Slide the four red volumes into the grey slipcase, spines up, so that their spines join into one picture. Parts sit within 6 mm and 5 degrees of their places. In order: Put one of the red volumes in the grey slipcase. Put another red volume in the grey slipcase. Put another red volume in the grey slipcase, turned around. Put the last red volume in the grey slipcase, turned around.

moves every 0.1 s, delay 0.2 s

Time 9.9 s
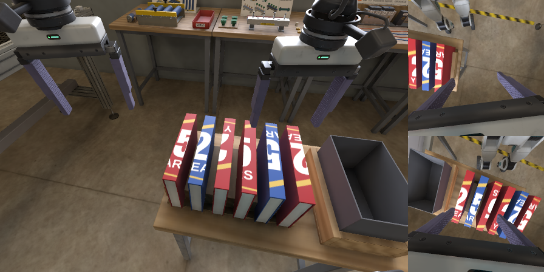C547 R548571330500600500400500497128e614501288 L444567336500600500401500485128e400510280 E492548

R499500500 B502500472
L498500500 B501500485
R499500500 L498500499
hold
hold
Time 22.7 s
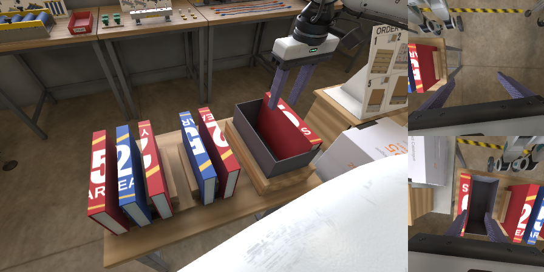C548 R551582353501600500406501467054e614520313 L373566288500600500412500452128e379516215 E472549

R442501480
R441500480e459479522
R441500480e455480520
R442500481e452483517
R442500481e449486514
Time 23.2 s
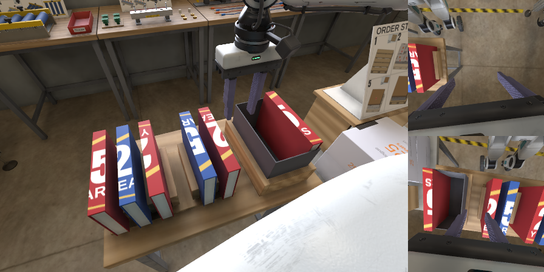C548 R520582342501600500406501467054e592509326 L373566288500600500412500452128e379516215 E472549

R441500481e447488511
R441500480e446491508
R442500480e445495505
R441500481e444496500
R441500481e444498496
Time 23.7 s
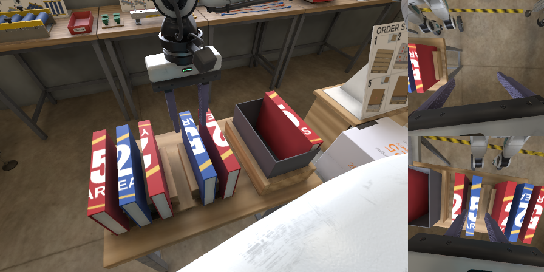C548 R488581331501600500406501467054e562503331 L373566288500600500412500452128e379516215 E472549

R441499481e445500492
R442500481e445503488
R442500481e446505484
R445502482
R449503484
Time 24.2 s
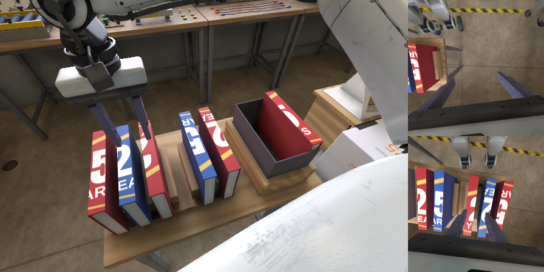C548 R457581319501600499406501467054e530504325 L373566288500600500412500452128e379516215 E472549

R462506488
R475508493
R488508498
R496506501
hold
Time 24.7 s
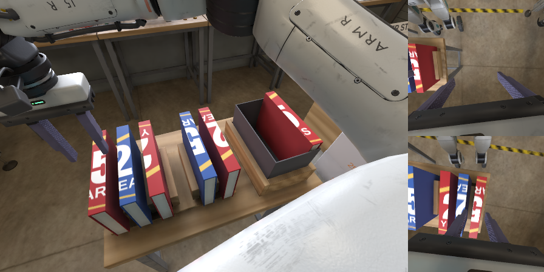C548 R439585313501600499406501467054e513509317 L373566288500600500412500452128e379516215 E472549

hold
hold
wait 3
R501501500
hold
R500500501
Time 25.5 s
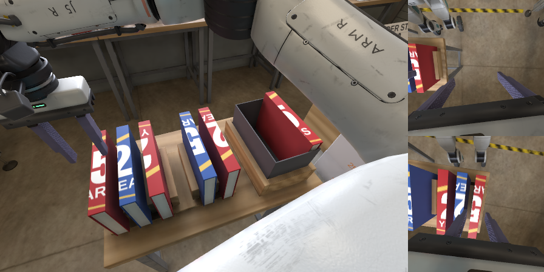C548 R439586314500600500406500467054e513510317 L373566288500600500412500452128e379516215 E472549

hold
hold
R500506499
R500514500
R500522500
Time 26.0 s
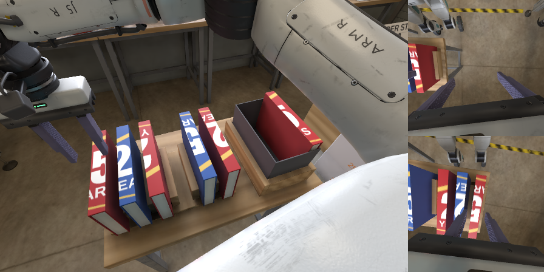C548 R439586314500600500406500467054e513510317 L373566288500600500412500452128e379516215 E472549

R500526500
R500523500
R500516500
R500508500
hold
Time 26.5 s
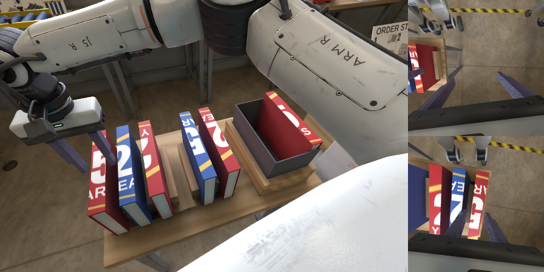C548 R439598314500600499406500467054e512516318 L373566288500600500412500452128e379516215 E472549

R500500500
hold
R500500500500500500460
R500500500500500500460
R500500500500500500460
hold
R500500500500500500463
hold
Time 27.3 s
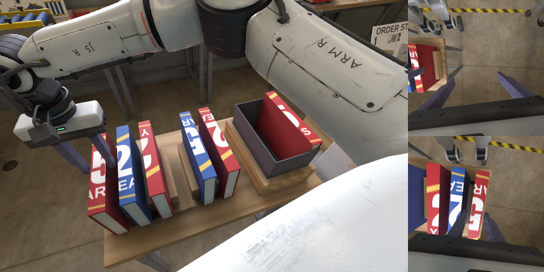C548 R439599314500600500406500467034e512516318 L373566288500600500412500452128e379516215 E472549

R500499500
R500493500
R500484500
R500466500e504481496
R499451500e504474493
R499439500
R500435500
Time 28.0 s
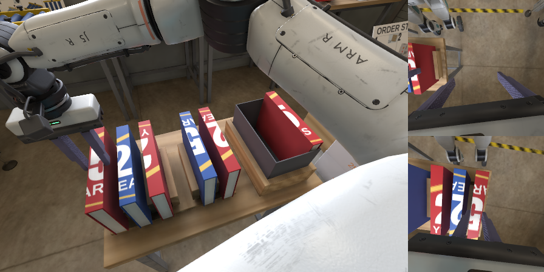C548 R439590313501600499406500467034e513510317 L373566288500600500412500452128e380516215 E472549

R501435500
R505438501
R514446505
R526457509
R540474514e539482514
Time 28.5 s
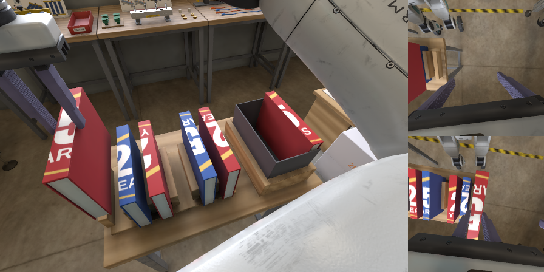C548 R441557314501600499406500467034e516497312 L373566288500600500412500452128e380516215 E472549

R550487516e550487520
R556495518e555493521
R558496519e556497518
R558497519e556501514
R558498518e555503509
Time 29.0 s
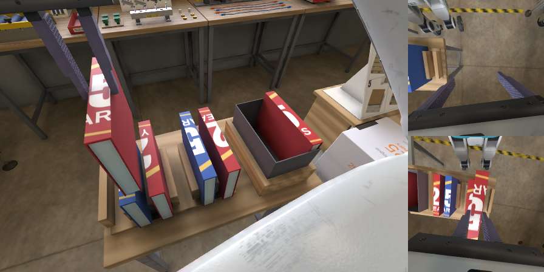C548 R465548323500600500406500467034e543491322 L373566288500600500412500452128e379516215 E472549

R558498518e555506505
R558497519e553508502
R558497519e552510499
R558497519e550513496
R558497519e548516494
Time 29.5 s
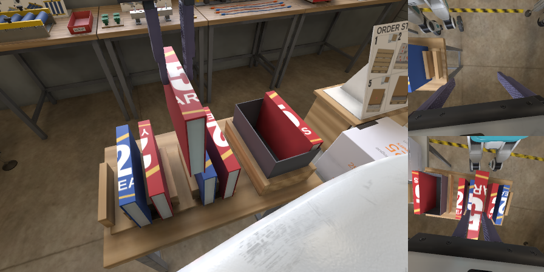C548 R497548333500600500406500467034e573495325 L373566288500600500412500452128e379516215 E472549

R558497519e545516491
R557497519e543517488
R557497518e540519487
R557498519501501500500e538521485
R557501520503501501500e536522483
